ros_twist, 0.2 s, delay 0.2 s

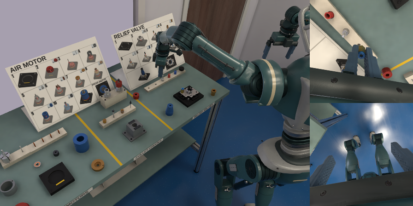R 351 -27 242, 0 0 -100, 0 -100 0, 110. L 432 517 92, 0 0 -100, -96 29 0, 13. Base. Camera -625 709 920, 71 -12 -70, -11 -99 5

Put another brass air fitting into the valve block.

right_twist: {linear: {x: 0.000, y: 0.000, z: 0.000}, angular: {x: 0.00, y: 0.00, z: 0.00}}
right_gripper: {position: 0.110}
left_twist: {linear: {x: -0.042, y: -0.111, z: 0.006}, angular: {x: 0.01, y: -0.02, z: 0.38}}
left_gripper: {position: 0.009}
cmd_vel: {linear: {x: 0.000, y: 0.000}, angular: {z: 0.00}}
